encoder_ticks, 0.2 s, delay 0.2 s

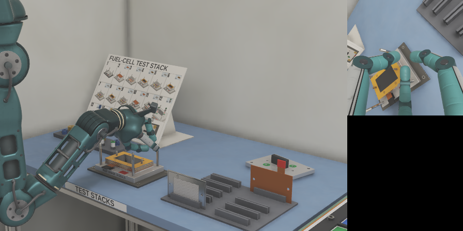R joints -1 -6 140 32 -52 146, 497 82 124, 72 20 -67, -54 -44 -72, 20, tips 0 -18 153, 15 9 153, -16 9 153. Torso joints 635. Base. Camera -216 -1256 641, 49 83 -27, 86 -51 0
2033,1981,3640,2409,1459,3706,20,0,-18,153,15,9,153,-16,9,153,635,0,0,2048

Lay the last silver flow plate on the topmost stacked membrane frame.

2103,2154,3637,2373,1099,3777,20,0,-18,153,15,9,153,-16,9,153,635,0,0,2048
